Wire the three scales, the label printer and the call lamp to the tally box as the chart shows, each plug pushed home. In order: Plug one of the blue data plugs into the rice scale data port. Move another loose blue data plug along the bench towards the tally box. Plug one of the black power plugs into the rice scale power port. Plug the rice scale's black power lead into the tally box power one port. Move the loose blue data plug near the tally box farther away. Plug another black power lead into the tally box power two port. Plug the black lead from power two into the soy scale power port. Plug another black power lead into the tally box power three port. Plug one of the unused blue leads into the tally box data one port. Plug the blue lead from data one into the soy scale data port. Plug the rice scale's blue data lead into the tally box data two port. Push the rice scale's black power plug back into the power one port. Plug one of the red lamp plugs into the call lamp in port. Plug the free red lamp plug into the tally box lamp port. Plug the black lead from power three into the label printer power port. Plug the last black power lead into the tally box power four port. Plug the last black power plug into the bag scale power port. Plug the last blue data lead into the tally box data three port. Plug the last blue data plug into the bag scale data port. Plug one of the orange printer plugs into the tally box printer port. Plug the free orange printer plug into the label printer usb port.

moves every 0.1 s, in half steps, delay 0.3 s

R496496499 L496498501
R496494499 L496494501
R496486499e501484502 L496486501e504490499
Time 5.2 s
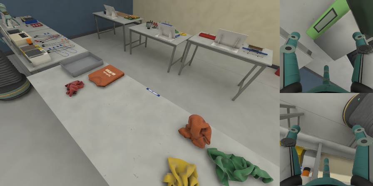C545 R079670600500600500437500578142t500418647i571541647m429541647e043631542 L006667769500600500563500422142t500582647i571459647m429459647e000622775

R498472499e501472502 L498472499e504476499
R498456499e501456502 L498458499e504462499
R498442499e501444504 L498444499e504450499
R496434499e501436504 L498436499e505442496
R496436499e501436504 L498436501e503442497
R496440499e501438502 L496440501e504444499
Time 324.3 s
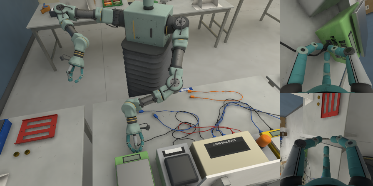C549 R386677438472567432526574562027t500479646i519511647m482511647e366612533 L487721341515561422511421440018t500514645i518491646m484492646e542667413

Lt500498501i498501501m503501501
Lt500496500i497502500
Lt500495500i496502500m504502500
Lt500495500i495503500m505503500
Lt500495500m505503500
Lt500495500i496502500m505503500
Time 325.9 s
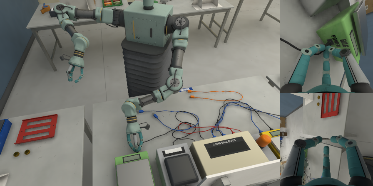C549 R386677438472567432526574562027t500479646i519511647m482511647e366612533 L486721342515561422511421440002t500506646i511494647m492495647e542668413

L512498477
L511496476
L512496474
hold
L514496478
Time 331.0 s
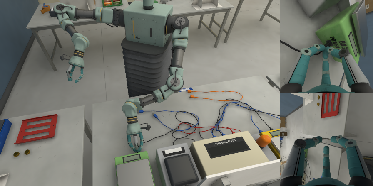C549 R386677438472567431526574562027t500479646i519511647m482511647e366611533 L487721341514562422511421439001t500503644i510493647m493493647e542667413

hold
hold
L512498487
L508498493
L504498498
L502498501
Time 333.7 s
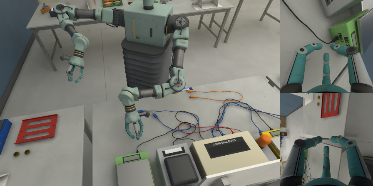C549 R386677438472567432526574562027t500479646i519511647m482511647e366611533 L487711358520579442527439426027t500521646i519489646m481490646e544667413

L529474547530434523500e520438467
L531480546526430522500e531432466
L531482546520428520500
L532486544516426519500
L531490541512426517500
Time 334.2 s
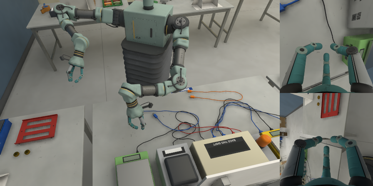C549 R386677438472567432526574562027t500479646i519511647m482511647e366612533 L492705370523594474563465431027t500521646i519489646m481490646e544662410

L531492539509426514500
L531494536506426512500
L532494534504426511500
L530494533503426510500e541486496
L531496529501426508500e540488497
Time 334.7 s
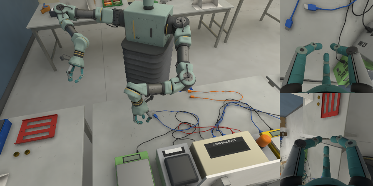C549 R386677438472567432526574562027t500479646i519511647m482511647e366612533 L498703378519598493593479468027t500521646i519489646m481489646e553652405

L531498529501426506500e537490498
L529500527500426503500e534488498
L531500526500424500500e531486499
L530500523501424498500
L532502521502424497500
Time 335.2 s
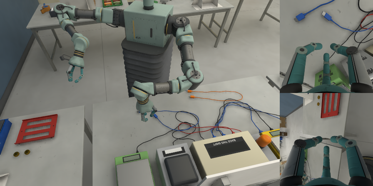C549 R386677438472567432526574562027t500479646i519511647m482511647e366612533 L504703384515599503597485517027t500521646i519489646m481490646e562648404

L531504519504426495500
L531506519506426495500
L531506516508426493500
L530506513510426493500
L533506510513428492500
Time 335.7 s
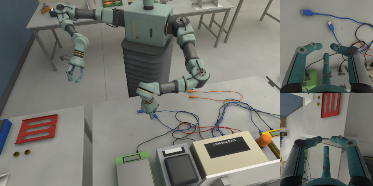C549 R386677438472567432526574562027t500479646i519511647m482511647e366612533 L509704389513599511576483563027t500521646i519489646m481489646e568645404

L535506507515428494500e526502505
L536508505518428493500e528512509
L539510502522428494500
L538512499525430496500
L540514497527432498500
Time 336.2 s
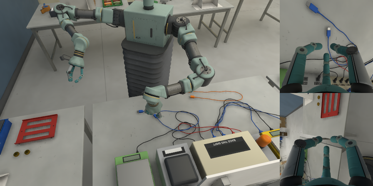C549 R386677438472567432526574562027t500479646i519511647m482511647e366612533 L515706391509597524535474590027t500521646i519489646m481489646e574642404

L538518499529432502500
L538520499530432503500
L537526498532434507500
L534530498534436511500
L530534500534442515500
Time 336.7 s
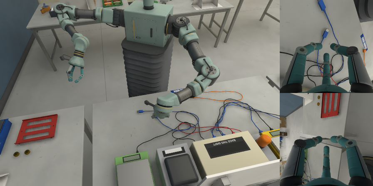C549 R386677438472567432526574562027t500479646i519511647m482511647e366611533 L522709391495590542490457590027t500521646i519489646m481489646e581644406

L523536502531448516500
L516534502526458515500
L512530504520468513500
L508522503514478511500
hold
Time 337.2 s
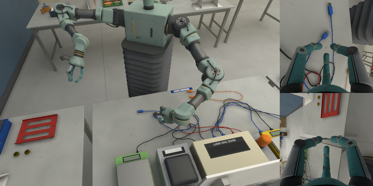C549 R386677438472567432526574562027t500479646i519511647m482511647e366611533 L527715391468578554461437567027t500521646i519489646m481489646e589650410

hold
L500500503
hold
hold
hold
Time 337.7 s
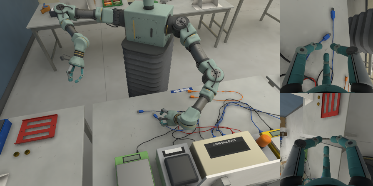C549 R386677438472567432526574562027t500479646i519511647m482511647e366611533 L528719392457571556457430557027t500521646i519489646m481489646e592654413

L488504513500502500500
L476512525500504500500
L462522537500508500500
L457530543500508500500
L459536541500508500500
L465540539
L474538528500504500500
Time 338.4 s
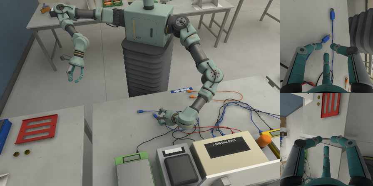C549 R386677438472567432526574562027t500479646i519511647m482511647e366611533 L525720394458571557458430558027t500521646i519489646m481489646e591655413

L484534521
L490522513
hold
Lm500499501
Lm500497501
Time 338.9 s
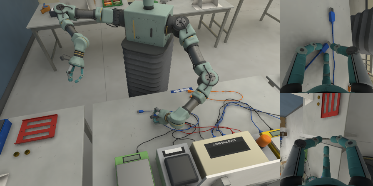C549 R386677438472567432526574562027t500479646i519511647m482511647e366611533 L518728401461571559461430559027t500521646i519489646m481489646e587661414

Lt500496500i498499501m502499501
Lt500495500i497500501m503500501
hold
Lt500495500i497500501m504500501
Lt500495500i501498501m500498501
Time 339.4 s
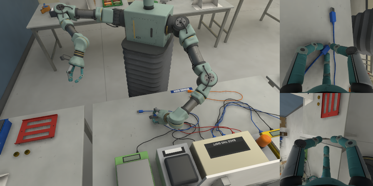C549 R386677438472567432526574562027t500479646i519511647m482511647e366611533 L517729401461571558461430559022t500519647i517492645m483492646e586661414

Lt500495500
Lt500495500m499497500
Lt500495500
L503502502t500495500
Lt500497498i495500498m505501498
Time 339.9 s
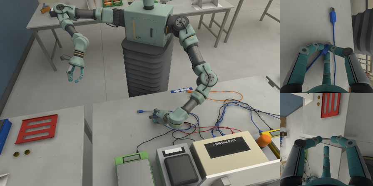C549 R386677438472567432526574562027t500479646i519511647m482511647e366611533 L517729401461571559461430559014t500512647i515493646m485494646e586661414

Lt500496497i493502497m508503497
hold
L504498501t500495497i492503497m508503497
L504488501t500494497i491503497m509503497
L504476501t500493496i490503496m510503496
L505460496t500493497i489504495m511504495
L505448494i487505494m513505494
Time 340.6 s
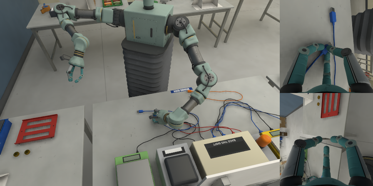C549 R386677438472567432526574562027t500479646i519511647m482511647e366611533 L517730401461571559461429559011t500509646i514494645m486494646e586661414

L506444492t500495498i486505493m514505493
L507450490t500495497i485506492m516506492
L508464493t500494496i484506491m517506491
Lt500493496i483507490m518507490
Li482507490m519507490
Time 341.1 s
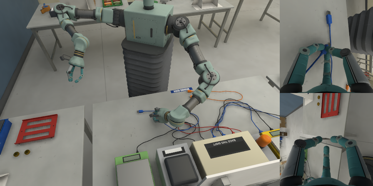C549 R386677438472567432526574562027t500479646i519511647m482511647e366611533 L518723400461571559461430559008t500505645i514494646m486494646e588658413

Lt500492496i481507489m520507489
Li480508489m521508488
Lt500491495i478508487m522508487
L500494500497502498500m523509486
L500488500491508496500i477509486
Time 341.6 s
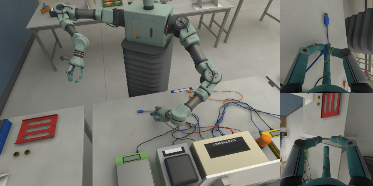C549 R386677438472567432526574562027t500479646i519511647m482511647e366611533 L519719399461571559461430559007t500505644i514494645m486494646e589655412

L500478497482518491500
L502468497474526485500i477508486m523508486
L508462493468536483500
L512458491462544484500m524508485
L514458491461552485500
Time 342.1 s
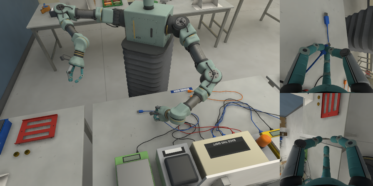C549 R386677438472567432526574562027t500479646i519511647m482511647e366611533 L519718399464574557461433563006t500504644i514494645m487495646e589654412

L517460490461556488500
L522464491464560491500
L524468491468562496500
L524470491471564498500t500492496i476507486m524507485e498488496
L524472491474564501500
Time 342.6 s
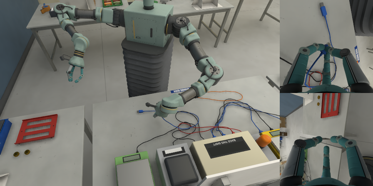C549 R386677438472567432526574562027t500479646i519511647m482511647e366611533 L521711397488589544478454586006t500504644i514494645m487494646e587646408

L526474492478566503500t500493496m525507485
L529476492480566503500m524507485
L530478490484568505500m524506486
L530480490486568505500i476507486
L530484490488568506500
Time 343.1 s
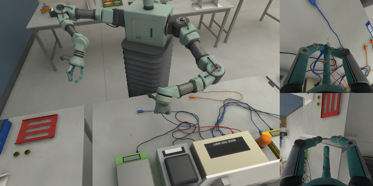C549 R386677438472567432526574562027t500479646i519511647m482511647e366612533 L526706394504596527518473595006t500504644i513494645m487494646e587642408

L530486490491568506500t500494497m524506485
L530486490494570505500
L530488490495570504500m525506485
L529488492498570503500e514516511
L530490490499570502500t500495497
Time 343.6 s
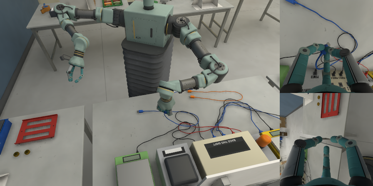C549 R386677438472567432526574562027t500479646i519511647m482511647e366612533 L532702391510599513560483578006t500504644i513494645m487494646e592642409

L528490489500570500500
L530492487500570497500i476506486
L530492487501570496500
L532492487500568493500
L534494488502568491500t500496498
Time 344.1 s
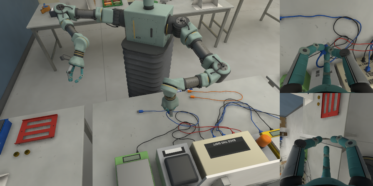C549 R386677438472567432526574562027t500479646i519511647m482511647e366611533 L537700389512599506590486542006t500504644i513494645m487494646e596644411

L535494487500568490500
L536496485498570489500i475506485
L536496485496568485500e510520510
L538498483495568484500m526506484
L538498483493568482500
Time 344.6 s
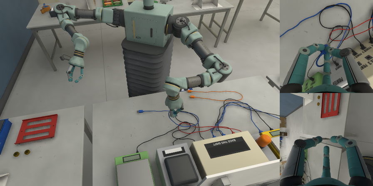C549 R386677438472567432526574562027t500479646i519511647m482511647e366611533 L544699386518598500598482496006t500504644i513494645m487494646e598645413

L539498482490566480500t500497498
L542498481488566479500
L543500480484564478500m526505484
L544502478481564478500t500497499
L548506476477562478500
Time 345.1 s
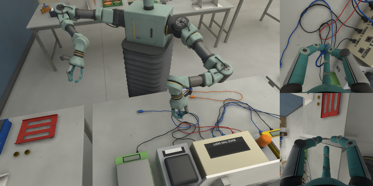C549 R386677438472567432526574562027t500479646i519511647m482511647e366612533 L551699382525596486584471453006t500504644i513494645m487494646e602648416

L549506475472560477500e549542555
L553508470467558477500
L553508467463556479500
L557510458458552479500
L559512445454550481500i474506485
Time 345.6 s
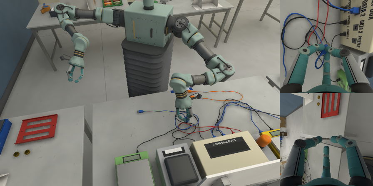C549 R386677438472567432526574562027t500479646i519511647m482511647e366612533 L560700376528588462552453428006t500504645i513494645m487494645e609654423

L558514433455542483500
L553516427464534488500
L542516431473522492500
L532514441i474505484
L521510458491506498500
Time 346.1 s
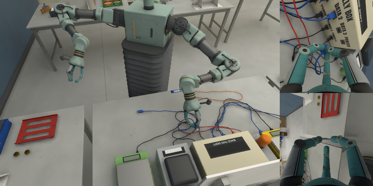C549 R386677438472567432526574562027t500479646i519511647m482511647e366612533 L570703366521570432519429432006t500504645i513494645m487494645e622655436

L512504477
hold
L501498498
L502498501
hold
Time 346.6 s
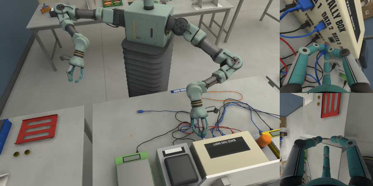C549 R386677438472567432526574562027t500479646i519511647m482511647e366612533 L576706354516561423510421440006t500504645i513494645m487494645e625654438

hold
L502498501490502500500t500496498i469509479m531508479
L503498500481502498500t500494497i467510476m533510476
L502498497481502498500i468509477m533509477
L503498492i469508479m531508479
L503498490m531508478
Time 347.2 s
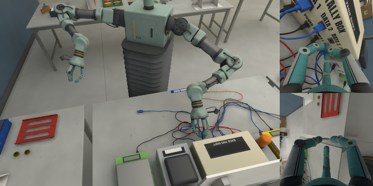C549 R386677438472567432526574562027t500479646i519511647m482511647e366612533 L577706354515559421510420441006t500504645i513494645m487494645e625654438

L504498488t500495497
L503496490m532508478
L503496490
L502496491i469508478
L503498490t500496498
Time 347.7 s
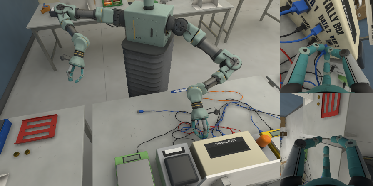C549 R386677438472567432526574562027t500479646i519511647m482511647e366612533 L577706352515554417509416447005t500503644i513494645m487494645e625655439

L503498490
L503498490
L504498488
L504498488m532507478
L505498486i468508478
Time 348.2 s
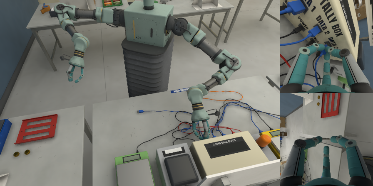C549 R386677438472567432526574562027t500479646i519511647m482511647e366612533 L578706350515554417509416447005t500503644i513494645m487494645e624655438

L505498486t500497498
L508498483
L507498480
L508498479
L507498480
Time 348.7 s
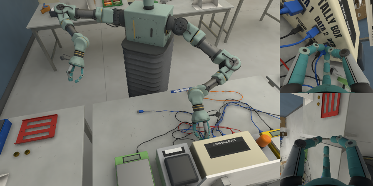C549 R386677438472567432526574562027t500479646i519511647m482511647e366612533 L578706348515554417509416447005t500503644i513494645m487494645e624656438

Li468508478
hold
L506498492
L504498498t500486490i475514483m525514483
L504498501
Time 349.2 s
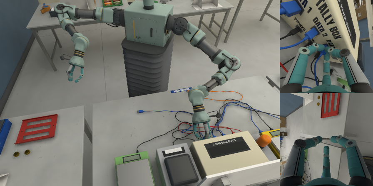C549 R386677439472567431526574562027t500479646i519511647m482511647e366612533 L578706347515554417509416446005t500503643i513493645m487494645e623656437

L503498502
Lt500487491m526512483
L503496502i474512483
hold
hold
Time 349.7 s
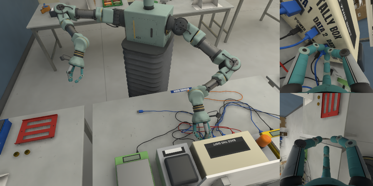C549 R386677438472567432526574562027t500479646i519511647m482511647e366612533 L578706347515554417509416447005t500502643i513494645m487495645e623656437

hold
Lt500493496i486506493m514506493
Lt500501500i499500500m501500500
L502496501t500502500i501499500m499499500
Lt500503500i502499500m498499500
L502498501t500504500i503499499m498499499
Lt500512502i506497500m495497500
Lt500513503i505496501m494495501
Lt500512503i503497502m496495501
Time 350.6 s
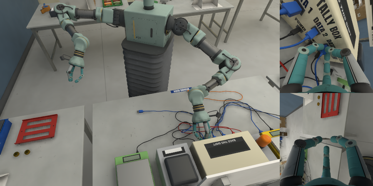C549 R386677438472567432526574562027t500479646i519511647m482511647e366612533 L578706347515554417509416447009t500504643i515493645m484493646e624656438

Li499499501m500498501
Lt500506502m503500501
L500496503t500507502i498500500
L501494506t500508502
L498488516t500508502
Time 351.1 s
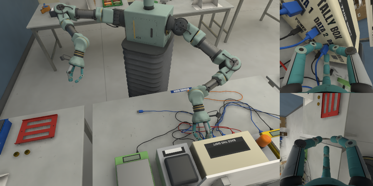C549 R386677438472567432526574562027t500479646i519511647m482511647e366612533 L578706347515554417509416447026t500516645i520489646m479489646e624656438

L494480531t500508502
L488472549500506500500t500506502
L484466568503516500500t500500501
L478466579504528501500t500496499
L472470584507538500500t500496499
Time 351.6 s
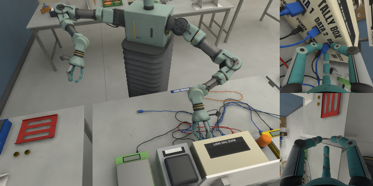C549 R386677438472567432526574562027t500479646i519511647m482511647e366612533 L578705349515554417509416447028t500524647i518489646m482489647e624655438

L466482585507544500500
L462496584507546500500t500499500
L459508584508548499500
L457516583508548499500
L458518581508548499500
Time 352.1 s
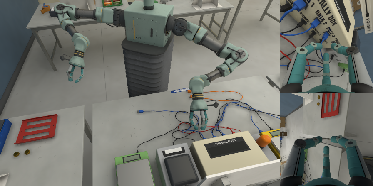C549 R386677438472567432526574562027t500479646i519511647m482511647e366612533 L573699363500556417499417444027t500522647i518489646m482489647e632645444

L461524581508548499500
L464526581508550499500
L467530580507550498500
L467532580508550496500
L466534582508548496500
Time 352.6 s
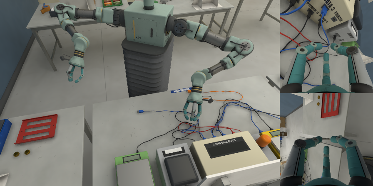C549 R386677438472567432526574562027t500479646i519511647m482511647e366612533 L564702380475560424480420443026t500522647i518489646m482489647e637635449

L467536580508548496500
L468536581508548496500
L472536577506546495500
L477532568505540496500
L481524551502530497500
